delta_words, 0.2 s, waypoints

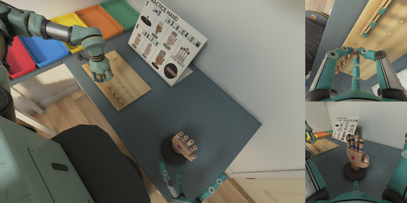R 178 526 34, 16 0 99, 86 50 -14, 142, tips 0 -109 127, 96 55 129, -96 55 129. L -176 626 448, 0 100 1, -26 -1 97, 11, tips 0 13 146, 13 -8 146, -10 -6 146. Base. Camera 690, 10 88 46, 99 -11 0

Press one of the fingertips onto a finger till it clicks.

R right 0t500500500i500500500m500500500 L right 4 up 36 near 5 tipaway 0 close 11t500486493i482511489m517510489 B500500500
